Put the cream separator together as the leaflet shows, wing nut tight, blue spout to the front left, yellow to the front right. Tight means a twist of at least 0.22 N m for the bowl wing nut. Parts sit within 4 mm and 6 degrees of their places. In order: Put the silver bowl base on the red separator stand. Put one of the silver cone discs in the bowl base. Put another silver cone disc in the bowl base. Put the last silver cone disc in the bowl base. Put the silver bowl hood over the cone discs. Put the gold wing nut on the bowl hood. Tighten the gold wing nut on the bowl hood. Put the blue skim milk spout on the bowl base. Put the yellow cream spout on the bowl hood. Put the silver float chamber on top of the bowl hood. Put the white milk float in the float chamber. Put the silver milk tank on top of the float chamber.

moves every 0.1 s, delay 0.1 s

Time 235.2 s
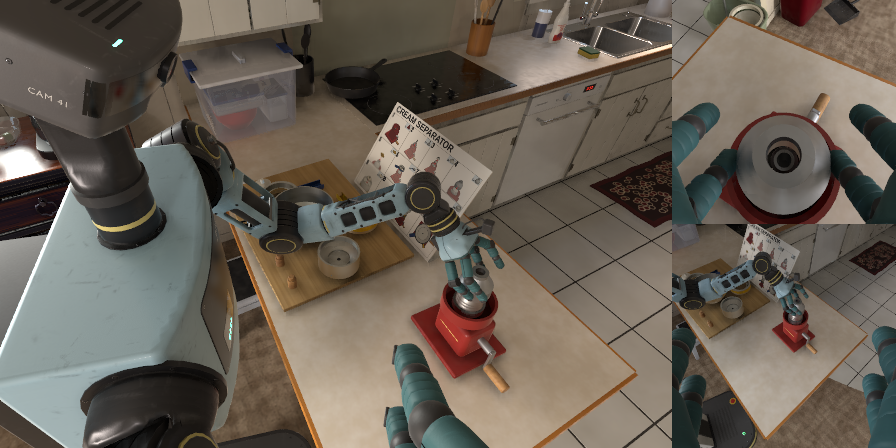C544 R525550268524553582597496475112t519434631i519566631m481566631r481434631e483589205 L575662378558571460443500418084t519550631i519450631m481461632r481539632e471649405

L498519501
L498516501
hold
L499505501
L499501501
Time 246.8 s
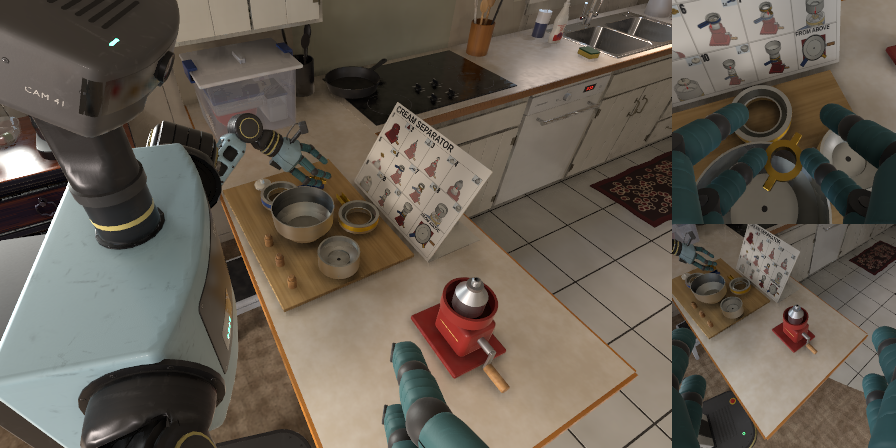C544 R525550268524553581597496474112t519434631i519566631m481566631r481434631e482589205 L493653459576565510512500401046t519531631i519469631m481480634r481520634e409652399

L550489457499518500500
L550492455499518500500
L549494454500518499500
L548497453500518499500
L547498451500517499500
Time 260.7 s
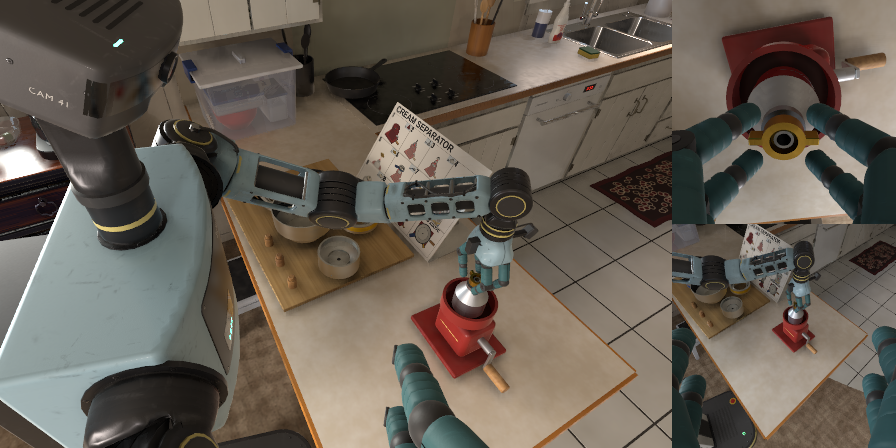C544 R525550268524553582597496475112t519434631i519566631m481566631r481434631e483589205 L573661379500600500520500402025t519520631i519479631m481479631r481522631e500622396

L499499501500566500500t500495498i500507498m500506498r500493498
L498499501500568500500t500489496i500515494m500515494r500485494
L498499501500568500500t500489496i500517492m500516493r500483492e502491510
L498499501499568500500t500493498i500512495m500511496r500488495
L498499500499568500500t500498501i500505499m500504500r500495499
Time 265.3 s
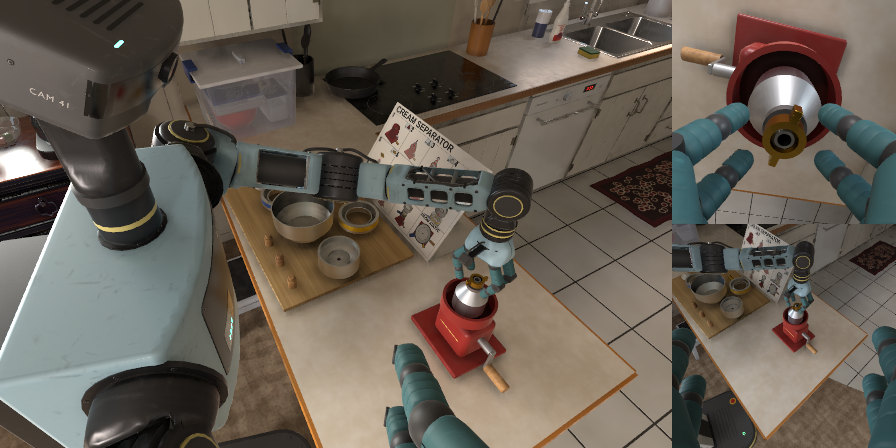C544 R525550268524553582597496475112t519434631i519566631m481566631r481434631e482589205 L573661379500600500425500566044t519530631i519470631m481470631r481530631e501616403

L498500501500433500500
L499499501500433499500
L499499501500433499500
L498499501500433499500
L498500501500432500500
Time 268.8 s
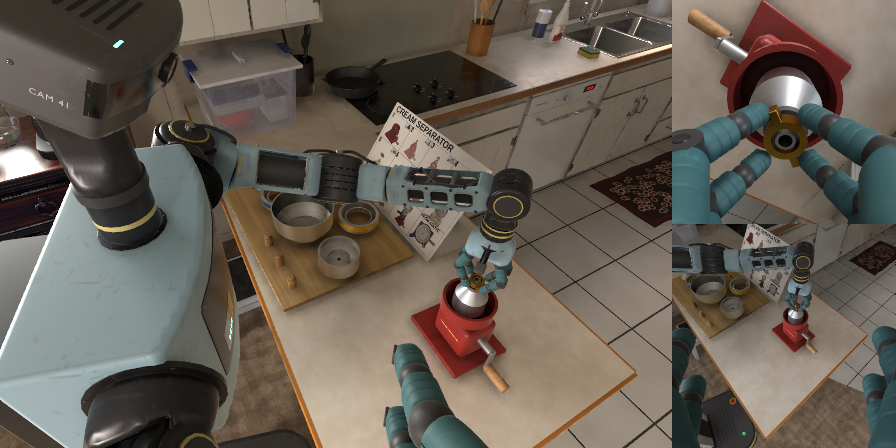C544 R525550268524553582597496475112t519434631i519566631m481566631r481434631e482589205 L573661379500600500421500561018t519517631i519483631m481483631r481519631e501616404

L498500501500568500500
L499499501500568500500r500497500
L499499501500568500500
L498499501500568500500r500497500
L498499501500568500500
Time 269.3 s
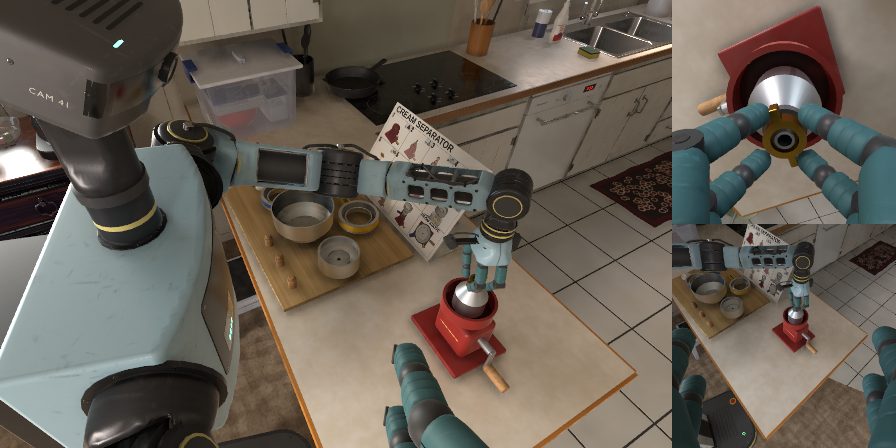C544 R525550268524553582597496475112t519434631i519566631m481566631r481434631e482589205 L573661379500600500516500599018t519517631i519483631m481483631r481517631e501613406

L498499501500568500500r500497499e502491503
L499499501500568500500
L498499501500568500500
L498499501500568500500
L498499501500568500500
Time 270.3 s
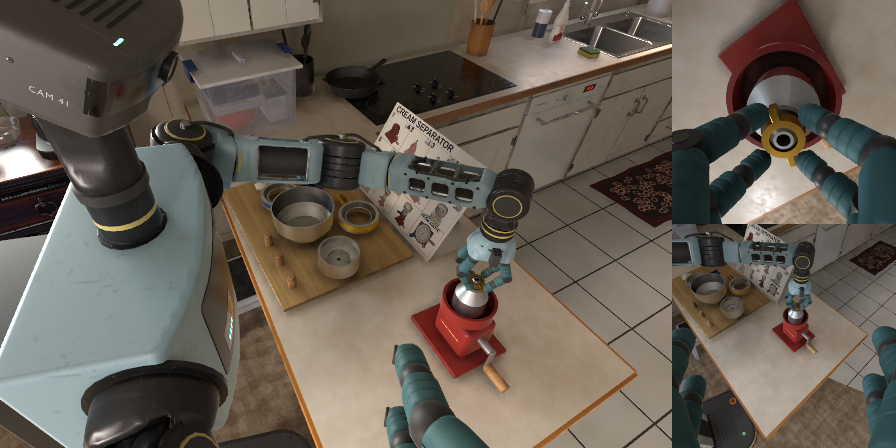C544 R525550268524553582597496475112t519434631i519566631m481566631r481434631e483589205 L573661379500600500599501484018t519517631i519483631m481483631r481517631e502609408

hold
hold
L499500501500492500500t500512500i500489500m500488500r500512500
L499500501500482500500t500513500i500485499m500487500r500515500
L498500501500463499500r500513500
L498500501500446499500i500494500r500506500
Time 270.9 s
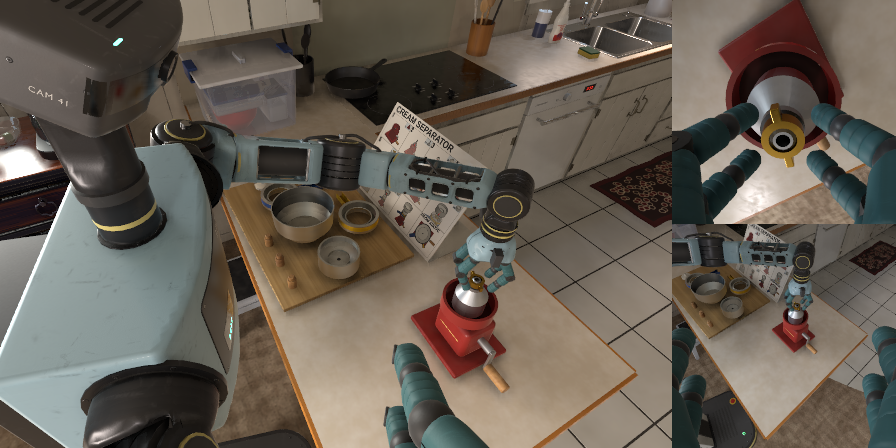C544 R525550268524553582597496475112t519434631i519566631m481566631r481434631e483589205 L573661379500600500600501495038t519527631i519473631m481474631r481527631e502609407

L498500501500435499500e500503498
L498500501500430500500
L498499500499429500500
L498499500499428500500
L499499500500428500500
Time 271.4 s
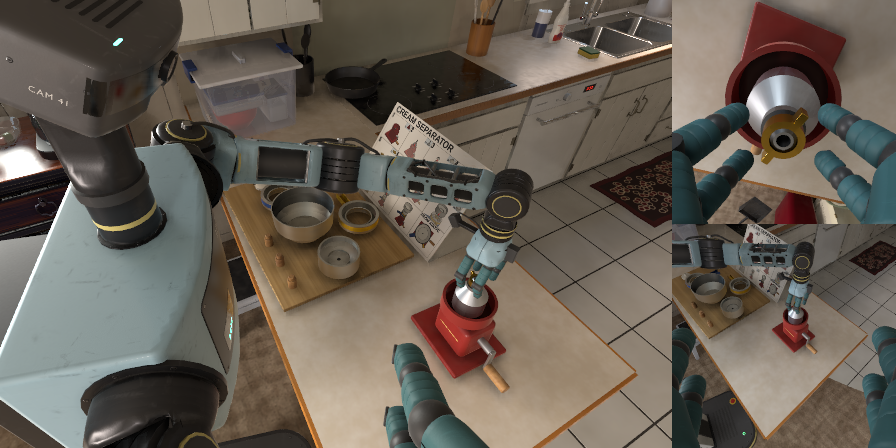C544 R525550268524553582597496475112t519434631i519566631m481566631r481434631e483589205 L573661379500600500555500584044t519530631i519470631m481470631r481530631e501612407

L499500501500428500500
L498500501500428500500
L498500501500428500500
L498499501500428500500e500504495
L498500501500428500500
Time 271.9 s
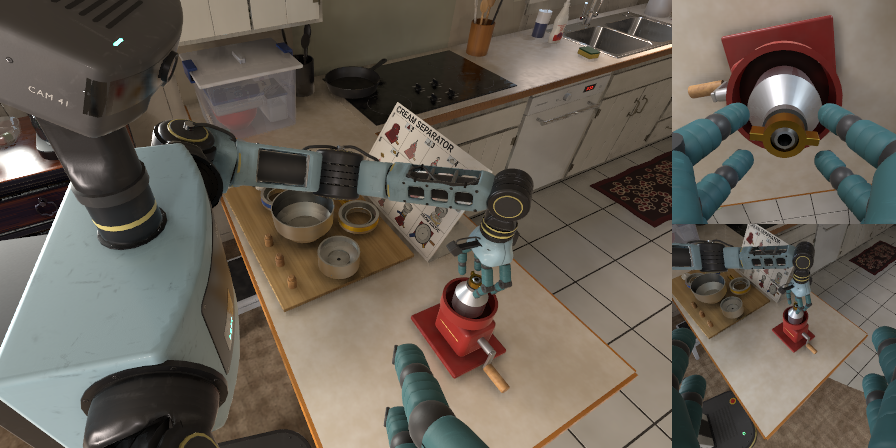C544 R525550268524553582597496475112t519434631i519566631m481566631r481434631e483589205 L573661379500600500465500594044t519530631i519470631m481470631r481530631e501614405

L498499501500428500500
L498500501500428500500
L498500501500428499500
L498500501500428499500
L499499501500428499500
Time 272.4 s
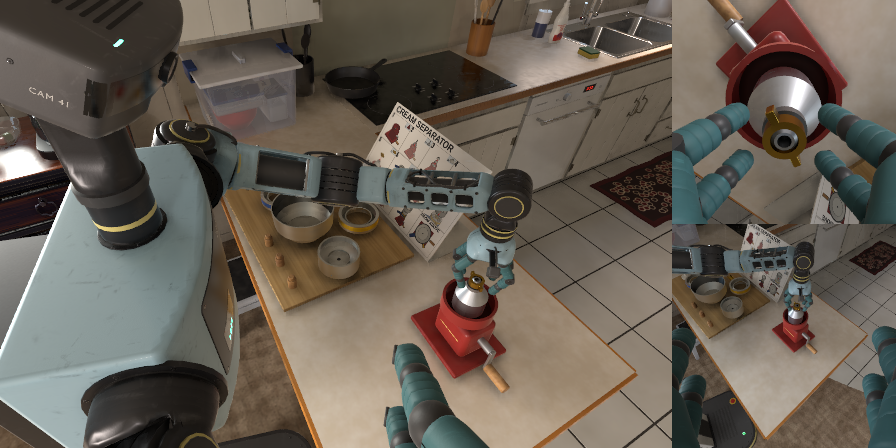C544 R525550268524553582597496475112t519434631i519566631m481566631r481434631e483589205 L573661379500600500401500517044t519530631i519470631m481470631r481530631e501617403

L499499501500428500500e500503493
L498499501500428500500
L498499501500428500500
L498500500500428500500
L498500501500428500500
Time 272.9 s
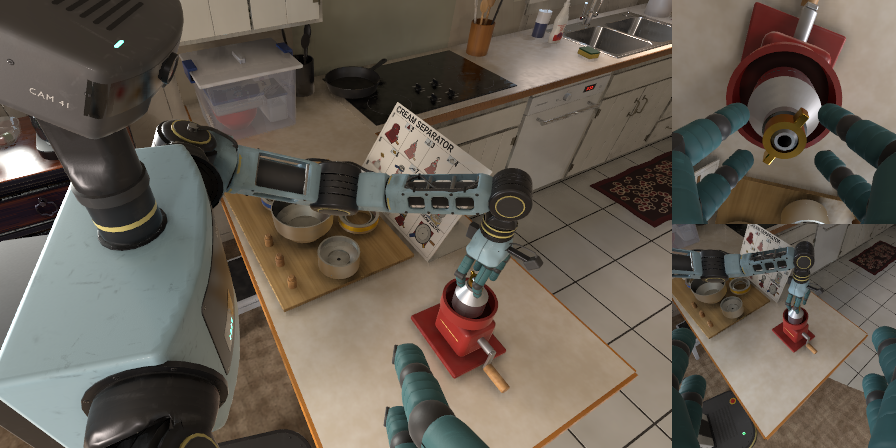C544 R525550268524553582597496475112t519434631i519566631m481566631r481434631e482589205 L573661379500600500435500424044t519530631i519470631m481470631r481530631e500619400

L498500500500428500500
L498499501501432499500
L498500501501451499500
hold
L498500501500490500500
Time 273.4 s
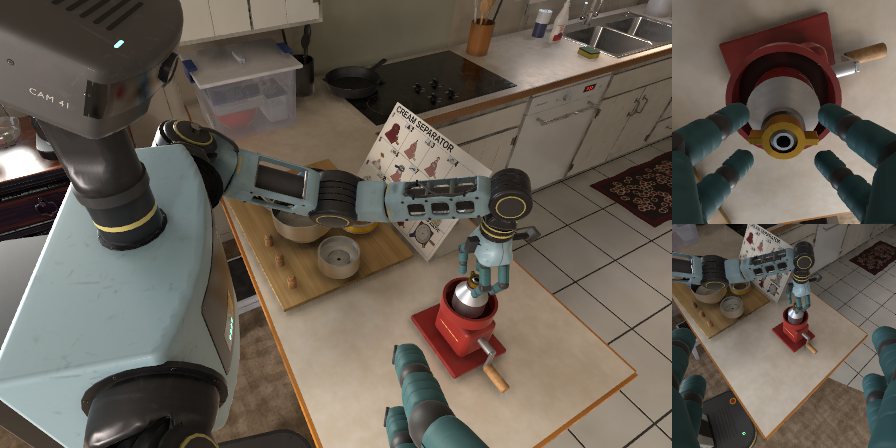C544 R525550268524553582597496475112t519434631i519566631m481566631r481434631e482589205 L573661379500600500521500402044t519530631i519470631m481470631r481530631e500622396

hold
hold
hold
L499499501500508500500t500488500i500512500m500512500r500488500
L499500501500519500500
L498500501500537500500t500490500i500511500m500511500r500488500e502494507
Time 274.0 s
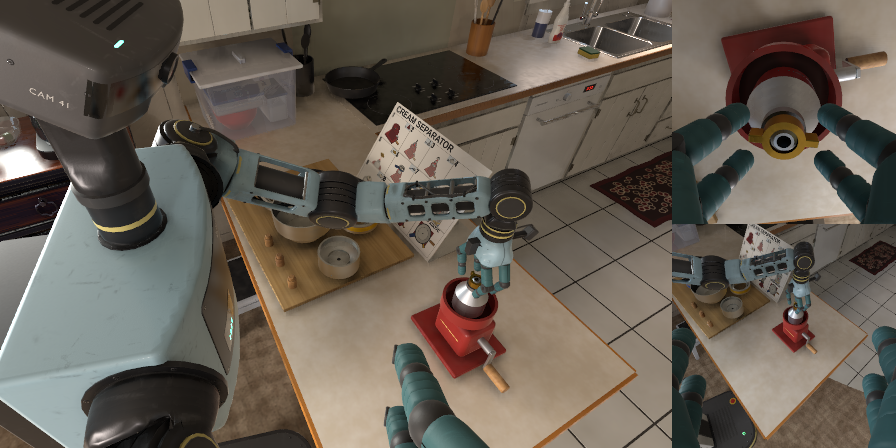C544 R525550268524553582597496475112t519434631i519566631m481566631r481434631e482589205 L573661379500600500523500403040t519527631i519472631m481472631r481529631e500622396

L498500501500553500500t500493498i500511497m500511497r500489497
L498499501500564500500t500498500i500503500m500503500r500497500
L499499501499569500500t500492497i500512496m500512496r500489496
L498499501499571500500t500501501i500498501m500498501r500502501
L499499501499571500500m500496501
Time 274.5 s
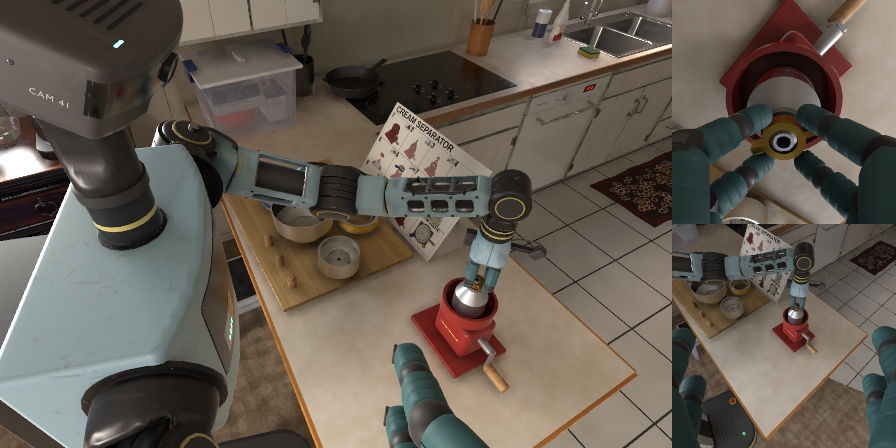C544 R525550268524553582597496475112t519434631i519566631m481566631r481434631e482589205 L573661379500600501453500412013t519515630i519486630m481486630r481514630e500620399

L499499501500571500500t500505502m500493502
L499500501500571500500t500504501m500493502
L498500501500571500500
L498500501500571500500t500501500
L499500501500571500500m500496501
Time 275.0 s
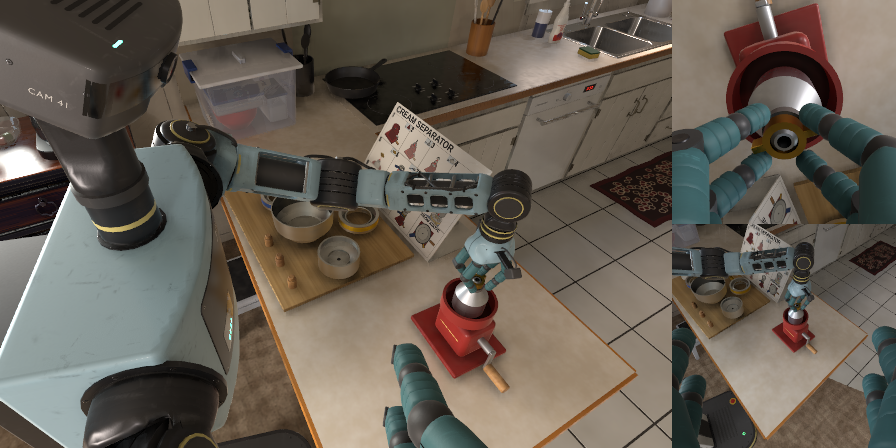C544 R525550268524553582597496475112t519434631i519566631m481566631r481434631e482589205 L573661379500600501400500494019t519518631i519483631m481483631r481517631e500618402

L499499501500571501500t500499500e502489505
L498499501500571501500
L498499501499571500500m500499500
L498499501499571500500m500501500
L498499501500571500500
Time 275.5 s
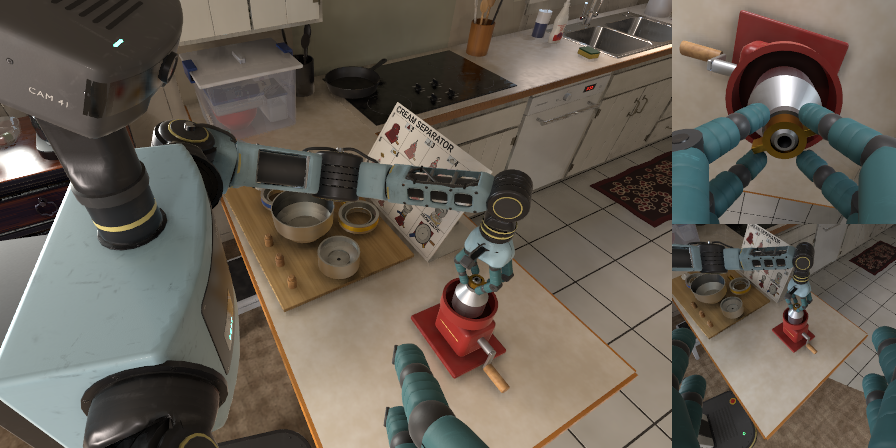C544 R525550268524553582597496474112t519434631i519566631m481566631r481434631e483589205 L573661379500600500443500582018t519517631i519483631m481480632r481517631e501615405

L499499501500571500500m500502500
L499499501500571500500
L499499501500571500500m500502499
L498500501500571500500m500502499
L498500501500571500500
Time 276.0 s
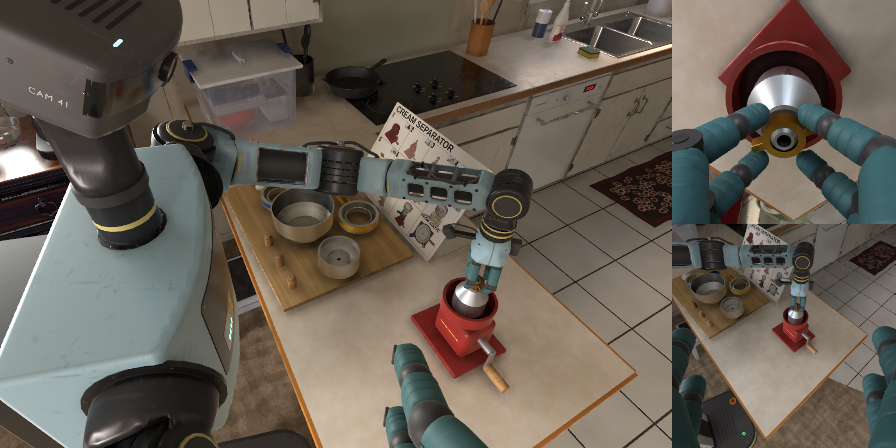C544 R525550268524553582597496475112t519434631i519566631m481566631r481434631e483589205 L573661379500600500541500591018t519517631i519483631m481481632r481517631e501612406

L498500501500571500500
L499499501500571500500t499501500m500501500
L499499501500567500500e502490502
L499499501500548500500
L498499501500527500500
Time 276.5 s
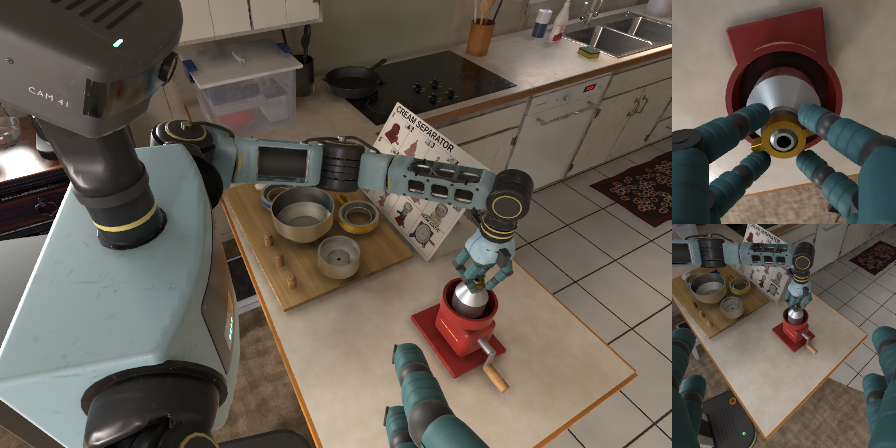C544 R525550268524553582597496475112t519434631i519566631m481566631r481434631e483589205 L573661379500600500599500513018t518517631i519483631m481483631r481517631e502610407

hold
hold
hold
hold
L498500500500492499500t500514499i500488500m500486500r500512500
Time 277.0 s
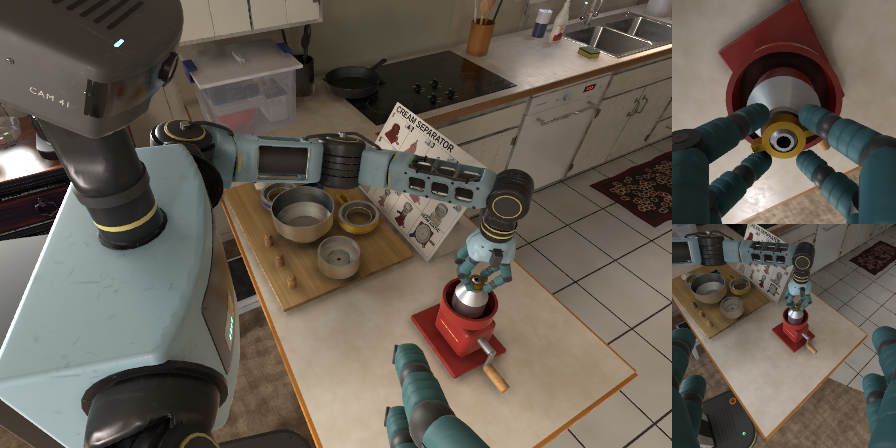C544 R525550268524553582597496475112t519434631i519566631m481566631r481434631e483589205 L573661379499600500599501490018t518517631i519483631m481483631r481517631e502609408

L499500500500481499500t500517499i500487500m500482500r500513500
L499500501500464500500t501517499
L498500501500449500500t501505500m500494500
L498500501500439500500t500498501m500501500
L498500501500435500500
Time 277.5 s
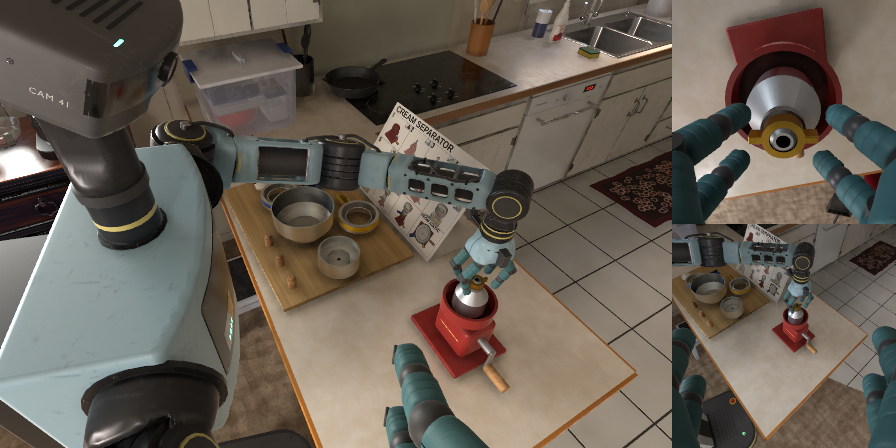C544 R525550268524553582597496475112t519434631i519566631m481566631r481434631e483589205 L573662379500600500595500532047t519534630i519471631m481468631r481529631e502610408

L499499501500433500500
L498499501500433500500
L498499501500433500500t500499500
L498499500500433499500
L498500501500432499500
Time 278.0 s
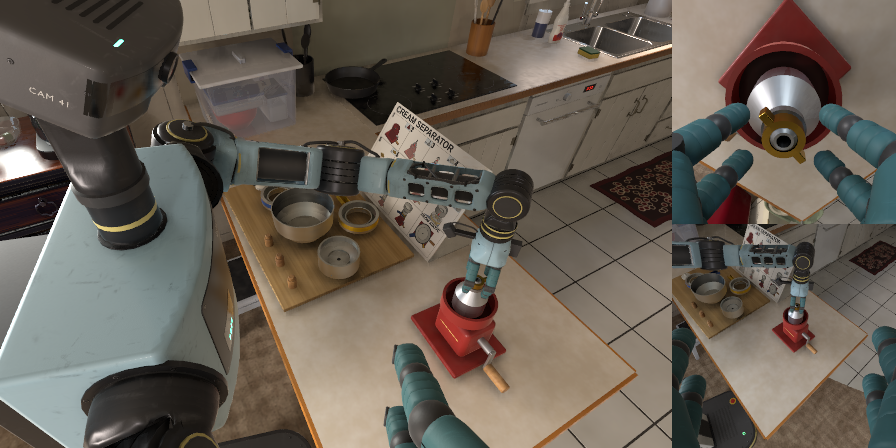C544 R525550268524553582597496475112t519434631i519566631m481566631r481434631e483589205 L573661379500600500528500596044t518530631i519470631m481470631r481530631e501612406

L498500501500432500500
L499500501500433500500
L499500501500433500500e501501495
L498500501500433500500
L498499501500433499500
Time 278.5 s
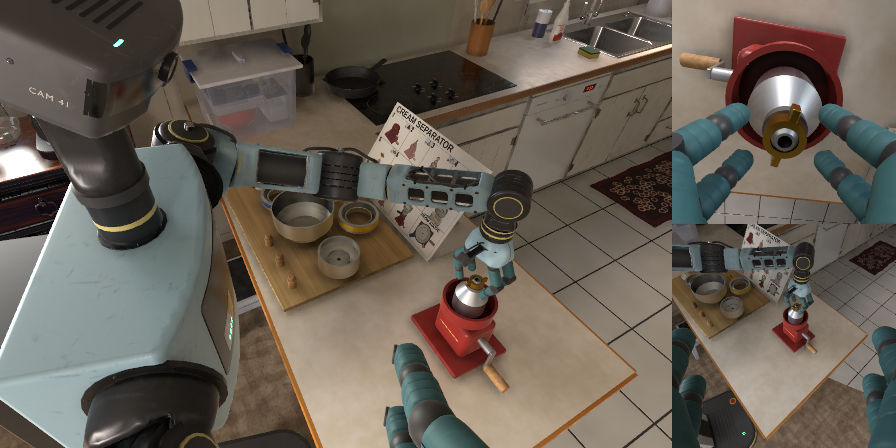C544 R525550268524553582597496475112t519434631i519566631m481566631r481434631e483589205 L573662379500600500436499577044t518530631i519470631m481470631r481530631e501615404

L498499501500433499500
L498499501500433499500
L498500501500433500500
L498499500500433500500
L499500500500432500500
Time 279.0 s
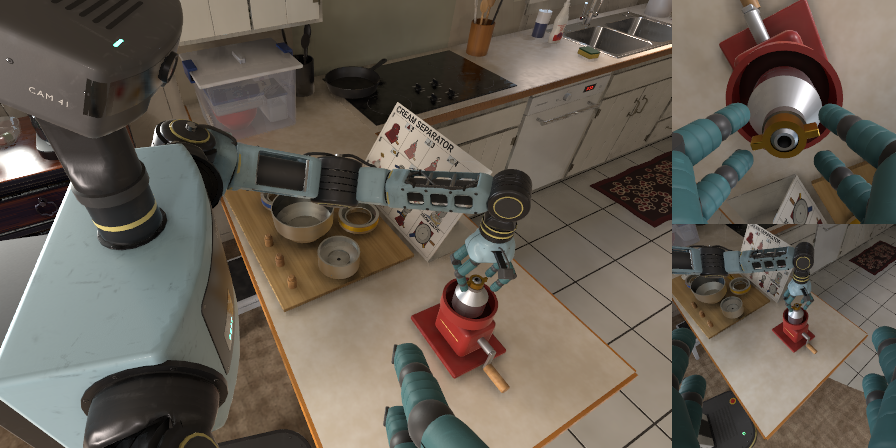C544 R525550268524553582597496475112t519434631i519566631m481566631r481434631e483589205 L573661379500600500400500491044t518530631i519470631m481470631r481530631e501617403

L499500501500432499500
L498500501500433499500
L498499501500433499500
L498499501500433500500e500503493
L498499501500433500500
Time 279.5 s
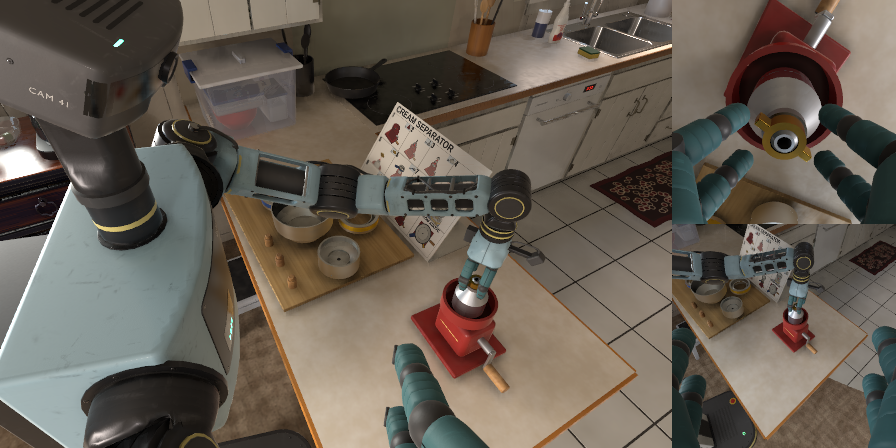C544 R525550268524553582597496475112t519434631i519566631m481566631r481434631e483589205 L573661379500600500461500408044t518530631i519470631m481470631r481530631e500621399

L498500501500433500500
L498500501500436500500
L499500500500454500500
hold
L498500501
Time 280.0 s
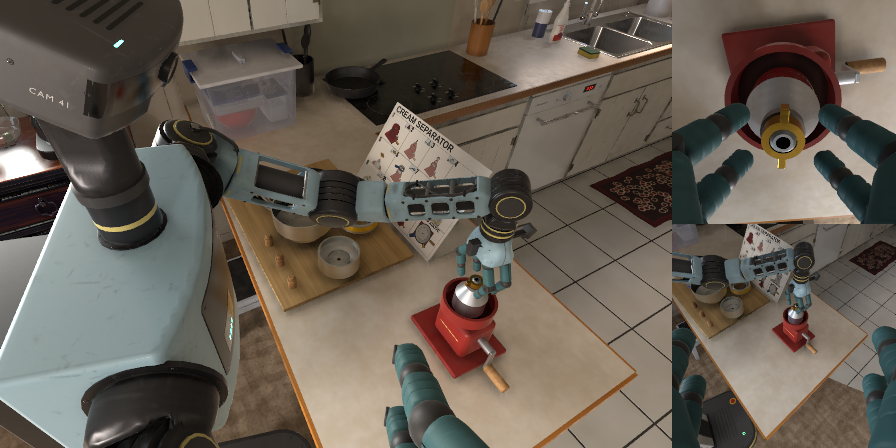C544 R525550268524553582597496475112t519434631i519566631m481566631r481434631e482589205 L573661379500600500534500406044t518530631i519470631m481470631r481530631e500622396

hold
L498499501
hold
L498499501500504500500t500488500i500512500m500512500r500488500
L498500501500512500500
L498500501500527500500t500487500i500512500m500513500r500488500
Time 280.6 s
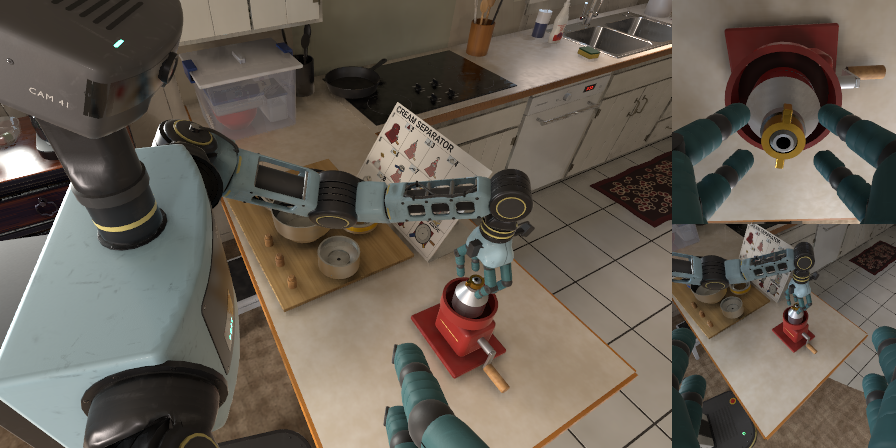C544 R525550268524553582597496475112t519434631i519566631m481566631r481434631e482589205 L573661379500600500536500407034t518524631i519475631m481475631r481525631e500622396

L498500501500545499500t500494500i500505500m500506500r500495500
L498499501500560499500t500495500i500505500m500506500r500495500
L498499501500568500500t500498500i500501500m500502500r500499500
L499499501500571500500t500493497i500510497m500510496r500490497
L499499501500571500500t500488494i500519492m500518491r500482492e503489509
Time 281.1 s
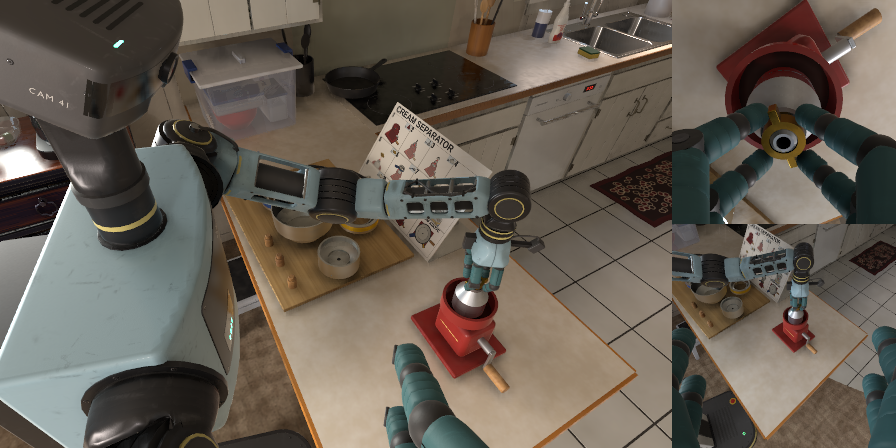C544 R525550268524553582597496475112t519434631i519566631m481566631r481434631e482589205 L573662379500600500475500403016t518514631i519483631m481485631r481517631e500621398

L499499501500572500500t500487494i500521490m500520490r500479490
L498499501499572500500t500495498i500510496m500509496r500490496
L498498501499572500500t500496499
L498498501499572500500i500506498m500506498r500493498
L498498501500571500500t500497499i500506498r500493498
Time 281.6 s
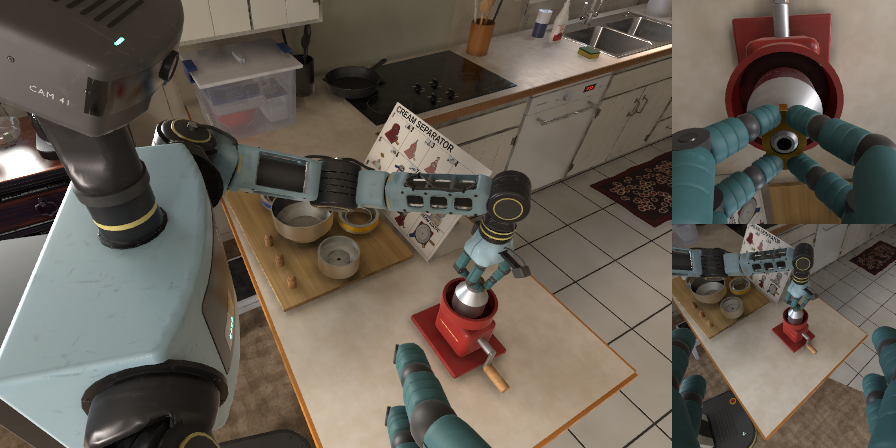C544 R525550268524553582597496474112t519434631i519566631m481566631r481434631e483589205 L573662379500600500404500472002t518509629i519490629m481492628r481510629e500618402

L498498501500571500500i500505498m500505498r500494498
L498499501500572500500t500499500i500503499m500503499r500496499
L499499501500572500500t500501500i500501499m500501500r500498499
L499499501500560500500t500502501i500501500m500498501r500499499
L498499501500538500500t500503501i500501499r500499499
